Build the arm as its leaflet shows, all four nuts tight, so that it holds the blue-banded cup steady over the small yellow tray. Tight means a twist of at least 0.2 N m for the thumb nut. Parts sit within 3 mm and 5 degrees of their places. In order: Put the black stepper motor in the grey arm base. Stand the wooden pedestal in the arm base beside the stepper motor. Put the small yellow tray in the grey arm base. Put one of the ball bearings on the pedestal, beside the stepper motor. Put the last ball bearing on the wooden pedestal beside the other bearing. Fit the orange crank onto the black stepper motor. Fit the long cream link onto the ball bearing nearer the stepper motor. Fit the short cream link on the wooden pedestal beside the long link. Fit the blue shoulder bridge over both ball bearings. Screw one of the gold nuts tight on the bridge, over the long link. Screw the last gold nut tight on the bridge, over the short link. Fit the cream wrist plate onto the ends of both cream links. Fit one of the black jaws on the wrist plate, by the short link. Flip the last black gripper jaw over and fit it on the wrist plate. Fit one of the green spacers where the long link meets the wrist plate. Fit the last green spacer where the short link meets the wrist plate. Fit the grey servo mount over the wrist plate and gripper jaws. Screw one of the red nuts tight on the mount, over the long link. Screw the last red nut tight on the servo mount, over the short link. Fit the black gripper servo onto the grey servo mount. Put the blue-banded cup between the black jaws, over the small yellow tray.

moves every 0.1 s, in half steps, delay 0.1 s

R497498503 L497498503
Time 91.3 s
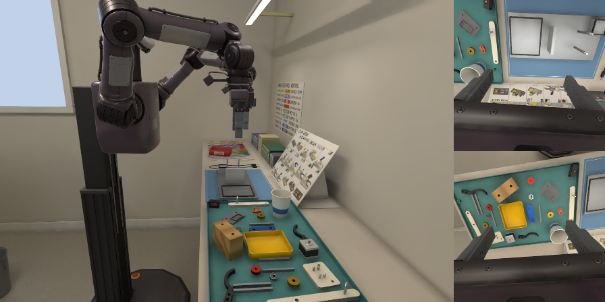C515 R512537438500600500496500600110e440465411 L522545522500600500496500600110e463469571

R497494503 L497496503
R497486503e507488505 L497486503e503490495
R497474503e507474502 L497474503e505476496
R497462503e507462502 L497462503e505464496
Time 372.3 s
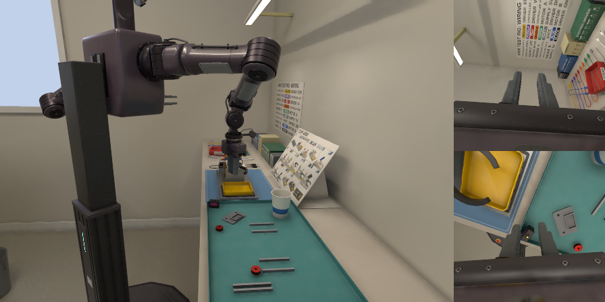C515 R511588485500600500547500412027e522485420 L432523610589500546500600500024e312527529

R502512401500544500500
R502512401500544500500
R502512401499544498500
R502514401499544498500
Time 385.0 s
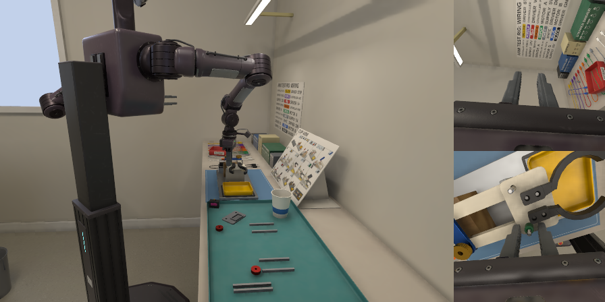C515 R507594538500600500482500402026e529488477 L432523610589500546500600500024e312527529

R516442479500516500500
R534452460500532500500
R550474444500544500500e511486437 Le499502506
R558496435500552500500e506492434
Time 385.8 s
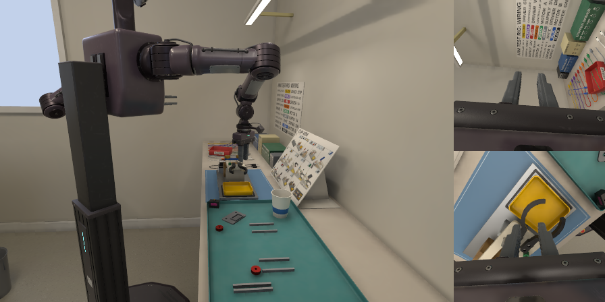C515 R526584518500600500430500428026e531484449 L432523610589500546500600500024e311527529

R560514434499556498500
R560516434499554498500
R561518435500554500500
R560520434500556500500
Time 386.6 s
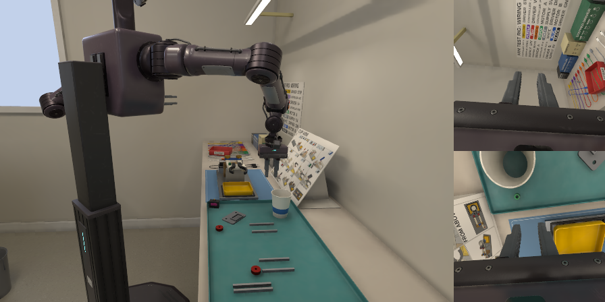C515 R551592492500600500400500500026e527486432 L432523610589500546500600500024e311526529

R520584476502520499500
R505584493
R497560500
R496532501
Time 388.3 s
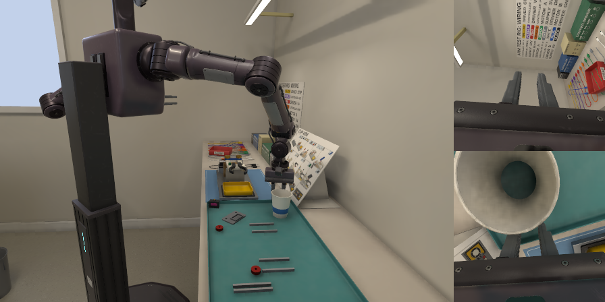C515 R557614486500600500401500517026e528495438 L432523610589500546500600500024e311527529

R497456500
R497436500e497470477
R497422497
R496416488
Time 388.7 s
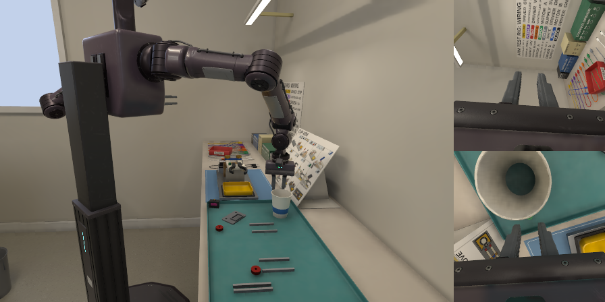C515 R557604486500600500401500517026e528491434 L432523610589500546500600500024e311527529

R494420477
R492436468
R491456463
R494478477
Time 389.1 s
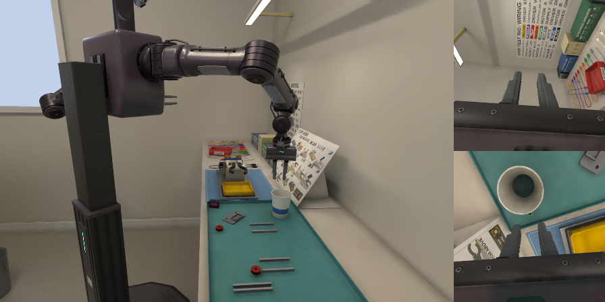C515 R556588481501600501401500517026e524486424 L432523610589500546500600500024e311527529

R497492493
hold
hold
R499506506500516500500
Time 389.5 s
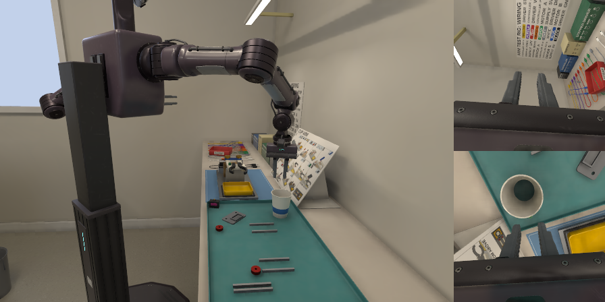C515 R555587479500600500401500517026e522486421 L432523610589500546500600500024e311527529

R500512513500532500500
R501516517500536500500
R499516518500536500500
R501516517499538498500
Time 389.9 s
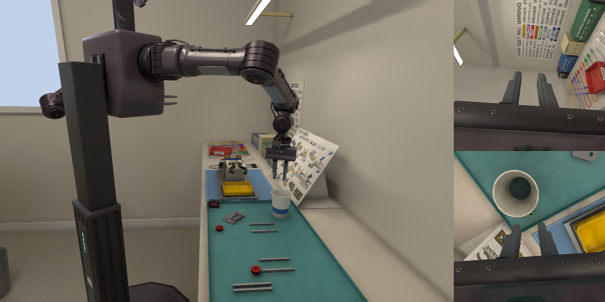C515 R556590482500600500407500538026e524486424 L432523610589500546500600500024e311527529

R501520517500536500500
R500544516500532500500e516508539
R499572511500526500500
R499586506500514500500
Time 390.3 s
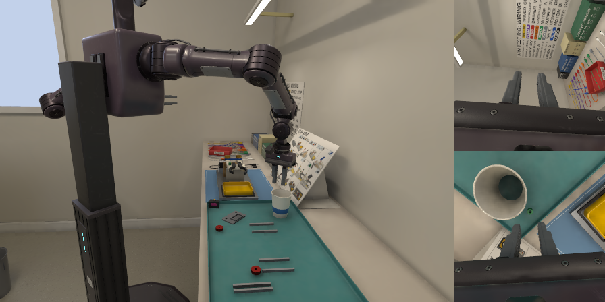C515 R556598486500600499420500561026e526488430 L432523610589500546500600500024e311527529

R497586500
R497560500
R496532498
R497510497
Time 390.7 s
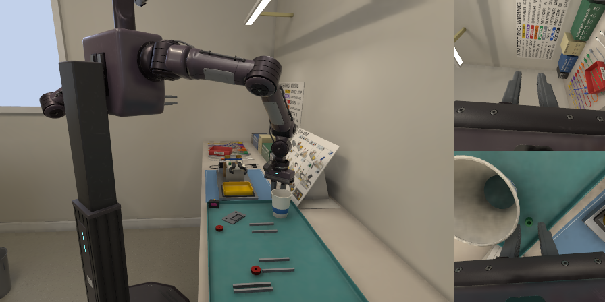C515 R557614486499600499423500564026e528494438 L432523610589500546500600500024e311526529

hold
R497498500
hold
R498500501
R498512501
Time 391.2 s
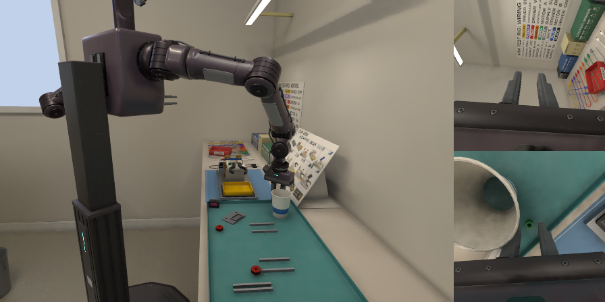C515 R556615486500600499423500564026e528495439 L432523610589500546500600500024e311526529

R498522501502502499500
R500522500
R500514500
R497506500
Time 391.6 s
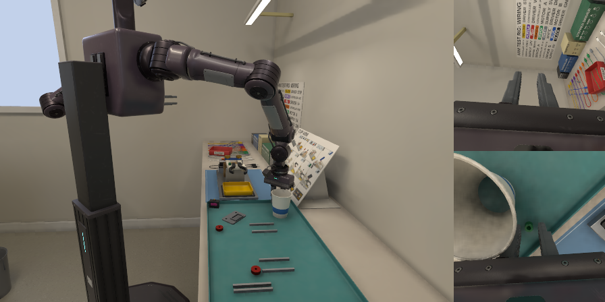C515 R557619486500600500423500564026e528497440 L432523610589500546500600500024e311526529

hold
R499500498500500500493
hold
hold
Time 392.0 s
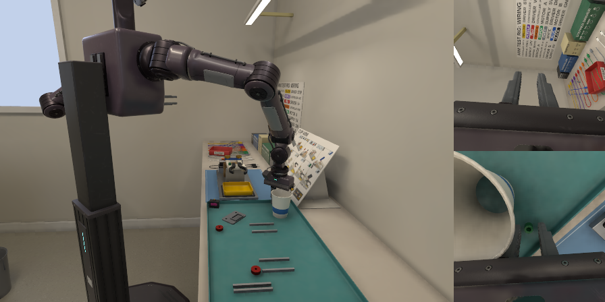C515 R557620486500600500423500564026e528498441 L432523610589500546500600500024e311526529

hold
hold
R497498500500500500493
hold
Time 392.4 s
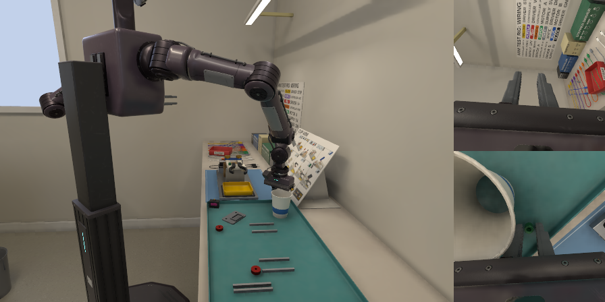C515 R557620486500600500423500564014e529498441 L432523610589500546500600500024e311526529

R497498500502500499495
hold
R499500498500500500495
R499500498500500500504
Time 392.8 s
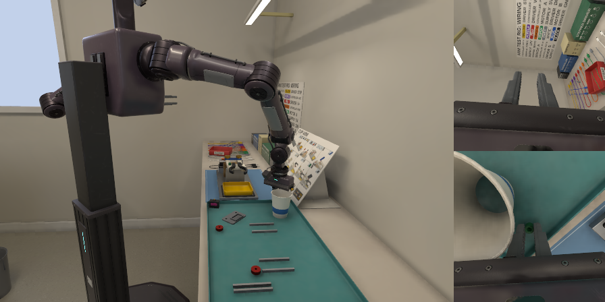C515 R557620486500600500423500564013e528498441 L432523610589500546500600500024e311526529

hold
hold
hold
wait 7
R499476498
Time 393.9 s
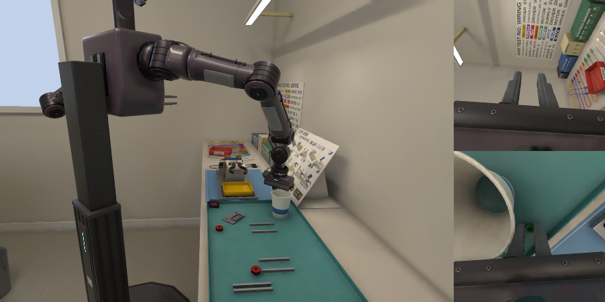C515 R557620486500600500423500564013e528498441 L432523610589500546500600500024e311526529

R497452497
R497436500
R497430500e497468474
R497424500e498468478
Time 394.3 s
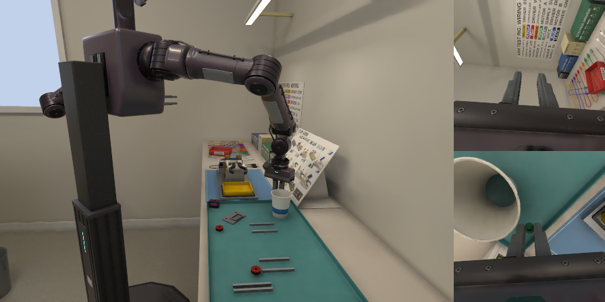C515 R557610486501600500423500564013e528494436 L432523610589500546500600500024e311526529

R495424504
R484434525498496501500
R468448549498494501500
R457460571500490500500
